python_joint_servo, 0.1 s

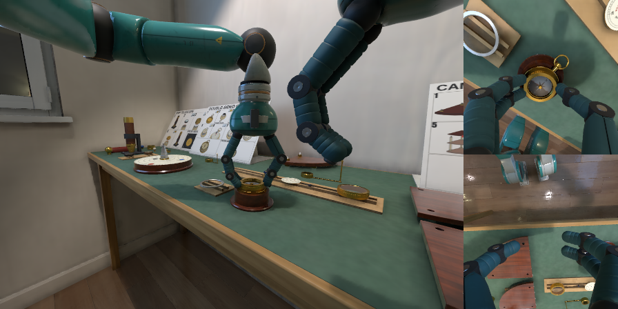R joints 131 41 -73 123 107 -87 30, 317 19 133, 0 0 -100, 15 99 0, 57, tips 0 -38 136, 12 37 137, -12 37 137. L joints 113 75 -81 116 -84 82 5, 468 200 49, -1 0 -100, 48 -88 0, 42, tips 0 30 145, 12 -28 146, -12 -29 146. Torso joints 355. Base. Camera 169 51 154, 82 54 -16, 55 -83 0
right.servo_j([2.294, 0.709, -1.275, 2.149, 1.873, -1.517, 0.530])
right.gripper.move(0.057)
right.move_thumb(0.000, -0.038, 0.136)
right.move_index(0.012, 0.037, 0.137)
right.move_middle(-0.012, 0.037, 0.137)
left.servo_j([1.977, 1.316, -1.414, 2.030, -1.459, 1.431, 0.084])
left.gripper.move(0.042)
left.move_thumb(0.000, 0.030, 0.145)
left.move_index(0.012, -0.028, 0.146)
left.move_middle(-0.012, -0.029, 0.146)
torso.move(0.355)
base.move(0.000, 0.000, 0.000)

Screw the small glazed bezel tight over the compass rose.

right.servo_j([2.295, 0.709, -1.275, 2.148, 1.873, -1.517, 0.530])
right.move_index(0.012, 0.036, 0.137)
right.move_middle(-0.012, 0.036, 0.137)
left.servo_j([1.949, 1.317, -1.380, 2.035, -1.470, 1.438, -0.393])
left.gripper.move(0.027)
left.move_thumb(0.000, 0.019, 0.142)
left.move_index(0.012, -0.021, 0.144)
left.move_middle(-0.012, -0.022, 0.144)
